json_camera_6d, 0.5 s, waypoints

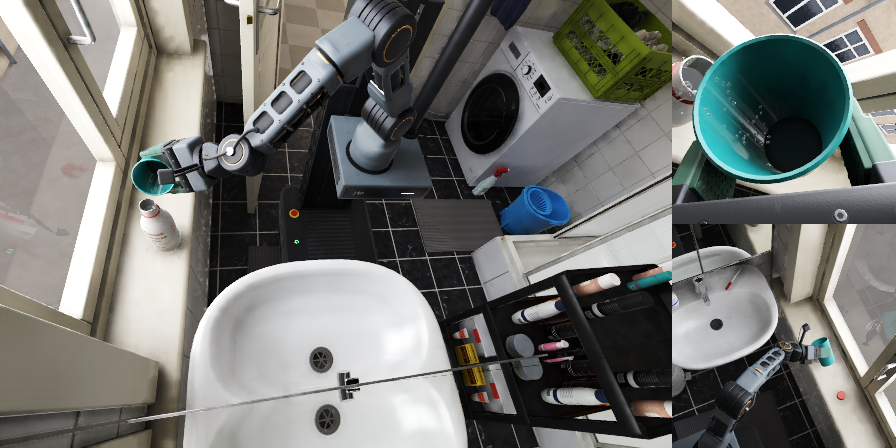R -356 -110 641, -96 9 25, -22 -82 -52, 69. Camera 811, 22 -47 -86
{"arm": {"position": [-0.356, -0.110, 0.641], "rotation": [-0.158, 0.559, -0.814, -0.216, -0.824, -0.524], "gripper": 0.069}}

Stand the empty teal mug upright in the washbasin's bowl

{"arm": {"position": [-0.297, -0.043, 0.624], "rotation": [-0.176, 0.080, -0.981, -0.402, -0.916, -0.003], "gripper": 0.060}}
